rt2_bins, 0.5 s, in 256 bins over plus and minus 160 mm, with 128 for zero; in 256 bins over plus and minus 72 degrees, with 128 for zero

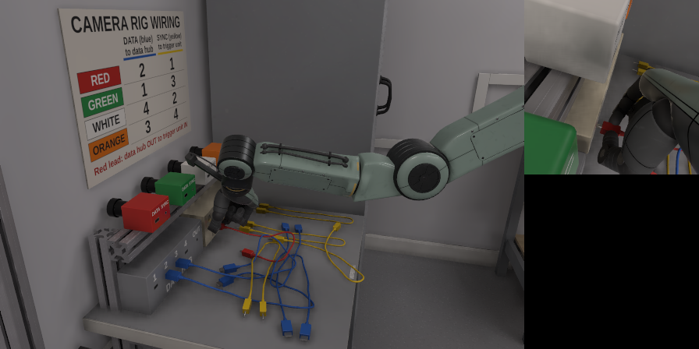R 775 299 36, 32 20 -93, 19 -97 -14, 1, tips 23 40 128, 25 68 130, 8 54 76, -13 51 67. Camera 197 963 512, 53 -77 -36, -83 -56 0

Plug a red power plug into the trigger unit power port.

0 130 129 129 128 128 128 255 128 131 126 129 125 126 128 128 128 128 128 128
